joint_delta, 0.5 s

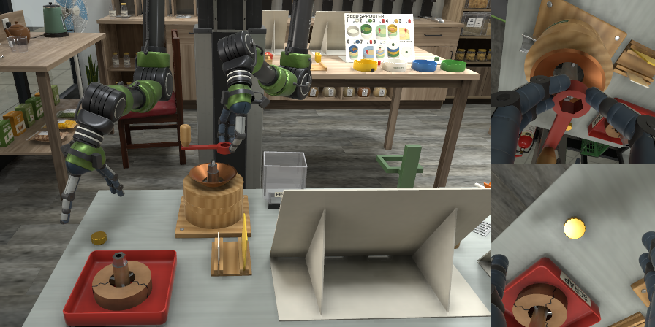R joints 10 8 96 -18 -68 -153, 562 -335 854, 0 -1 -100, -82 57 0, 126, tips 0 -76 146, 12 74 146, -12 75 147. L joints -37 1 120 -26 -88 -128, 450 -14 951, 6 -18 -98, 95 31 0, 21, tips 0 20 144, 12 -11 145, -12 -24 146. Torso joints 656. Base. Camera 1419 -36 1356, -90 6 -43, 6 100 1

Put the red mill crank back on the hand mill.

Rt500500500i500500500m500500500 L479526453515532493486t500479492i500510496m500527488 B500500500
